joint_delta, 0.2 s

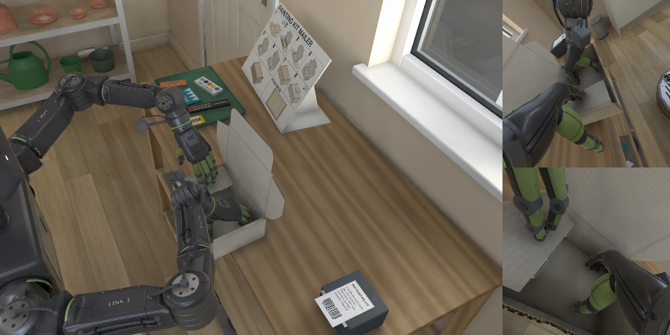R joints 102 25 -102 102 62 -72 80, 531 -41 816, 1 0 -100, 100 5 1, 77, tips 12 0 124, 21 93 126, 4 91 125, -12 94 122, -27 95 107. L joints 103 43 -93 89 118 -65 -34, 506 125 884, 0 2 -100, -24 97 1, 96, tips 15 12 123, 21 -104 125, 4 -103 126, -13 -107 122, -28 -101 104. Torso joints 234. Base. Camera 215 -768 1843, 34 62 -71, 89 -46 2

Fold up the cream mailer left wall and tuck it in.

R489499492500493504506499t503502501i500499500m500501501r500500500l500500500 L464473528422545439367500t500500500i500498499m500502500l499497498 B500500500
